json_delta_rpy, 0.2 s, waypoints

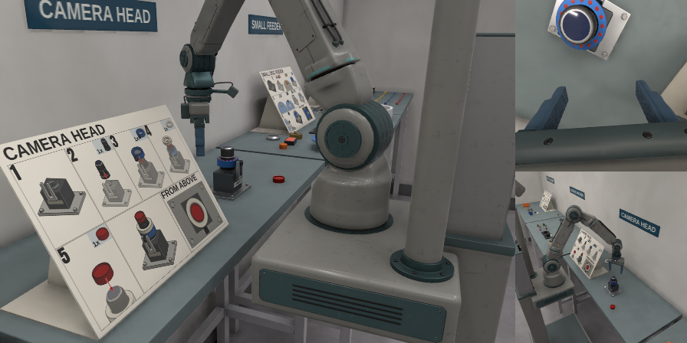R 484 -187 133, 1 0 -100, -52 86 0, 82. Base. Camera -62 771 409, 35 -89 -30, -93 -37 1

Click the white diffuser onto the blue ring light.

{"arm": {"position": {"x": 39.4, "y": 49.1, "z": -1.1}, "rotation": {"roll": 0.0, "pitch": 0.0, "yaw": 18.0}}}
